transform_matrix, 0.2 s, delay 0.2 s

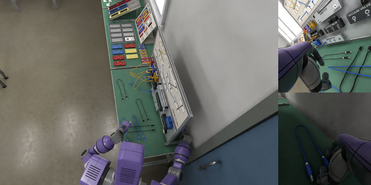R 706 -230 -2, 13 47 -87, 96 -28 -1, 16, tips 17 25 106, 17 69 108, 6 44 74, -10 40 66. L 484 162 139, 35 -3 -94, -93 9 -35, 11, tips 17 -29 107, 18 -65 108, 7 -44 74, -10 -41 66. Base. Camera -19 -21 1576, 50 14 -85, 39 -92 8
right matrix: 0.245 0.961 0.126 0.706 0.839 -0.275 0.470 -0.230 0.486 -0.009 -0.874 -0.002; gripper: 0.016; thumb: 0.017 0.025 0.106; index: 0.017 0.069 0.108; middle: 0.006 0.044 0.074; ring: -0.010 0.040 0.066
left matrix: -0.092 -0.934 0.346 0.484 -0.996 0.088 -0.028 0.162 -0.004 -0.347 -0.938 0.139; gripper: 0.011; thumb: 0.017 -0.029 0.107; index: 0.018 -0.065 0.108; middle: 0.007 -0.044 0.074; ring: -0.010 -0.041 0.066
base: 0.000 0.000 0.000

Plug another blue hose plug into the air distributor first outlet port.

right matrix: 0.245 0.961 0.126 0.705 0.839 -0.275 0.470 -0.230 0.486 -0.010 -0.874 -0.005; gripper: 0.017
left index: 0.017 -0.065 0.108
